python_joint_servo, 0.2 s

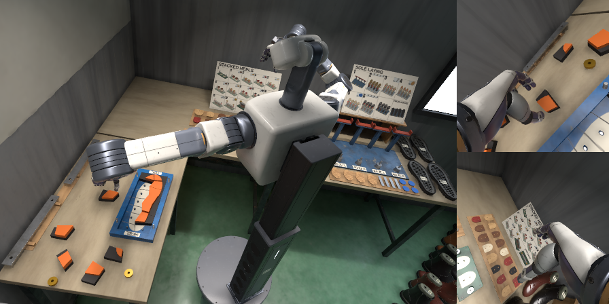R joints 72 62 -42 112 -112 95 -141, 538 -318 447, 0 0 -100, 100 0 0, 96, tips 15 -12 123, 21 106 124, 4 106 125, -13 107 122, -28 104 102. L joints 31 98 -81 113 10 -38 111, 355 552 95, 3 2 -100, -80 -60 -3, 61, tips 15 -9 124, 24 -85 126, 6 -85 125, -10 -40 66, -21 -39 59. Torso joints 825. Camera -471 631 1066, 57 -46 -68, -50 -85 16
right.servo_j([1.263, 1.077, -0.736, 1.952, -1.961, 1.665, -2.465])
right.gripper.move(0.096)
right.move_thumb(0.015, -0.012, 0.123)
right.move_index(0.021, 0.106, 0.124)
right.move_middle(0.004, 0.106, 0.125)
right.move_ring(-0.013, 0.107, 0.122)
right.move_little(-0.028, 0.104, 0.102)
left.servo_j([0.535, 1.706, -1.418, 1.976, 0.179, -0.663, 1.933])
left.gripper.move(0.061)
left.move_thumb(0.015, -0.009, 0.124)
left.move_index(0.024, -0.085, 0.126)
left.move_middle(0.006, -0.085, 0.125)
left.move_ring(-0.010, -0.040, 0.066)
left.move_little(-0.021, -0.039, 0.059)
torso.move(0.825)

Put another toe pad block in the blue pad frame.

right.servo_j([1.263, 1.076, -0.737, 1.952, -1.961, 1.666, -2.465])
left.servo_j([0.527, 1.670, -1.436, 1.942, 0.137, -0.661, 1.969])
left.gripper.move(0.062)
left.move_ring(-0.010, -0.041, 0.066)
left.move_little(-0.021, -0.039, 0.060)
